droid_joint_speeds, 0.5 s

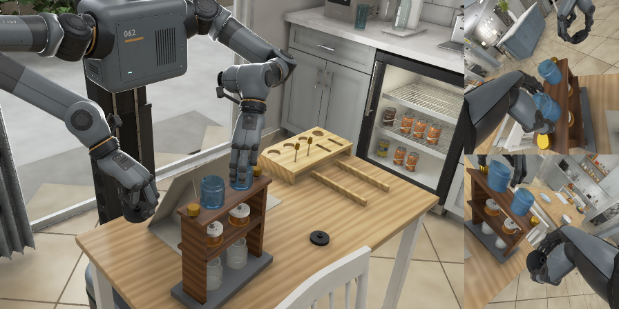R joints 61 104 -84 132 60 -30 41, 510 -296 309, 0 0 -100, 93 36 0, 42, tips 17 16 124, 26 73 125, 6 76 126, -14 43 56. L joints 52 37 -52 110 52 -69 23, 561 -35 331, 0 0 -100, -65 76 0, 70, tips 16 -4 124, 27 -90 125, 6 -91 125, -13 -41 62. Torso joints 738. Base. Camera 1259 -703 937, -64 58 -51, 66 75 3

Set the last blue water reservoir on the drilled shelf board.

[0.00, 0.00, 0.00, 0.00, 0.00, 0.00, 0.00, 0.71, 0.000, 0.000, 0.000, 0.000, 0.000, 0.000, 0.000, -0.002, -0.002, 0.000, 0.000, 0.000, 0.02, 0.00, 0.01, 0.01, 0.02, -0.02, 0.00, 0.18, 0.000, 0.000, 0.000, 0.000, 0.000, 0.000, 0.000, 0.000, 0.000, 0.001, -0.001, 0.005, 0.000, 0.000, 0.000, 0.000]
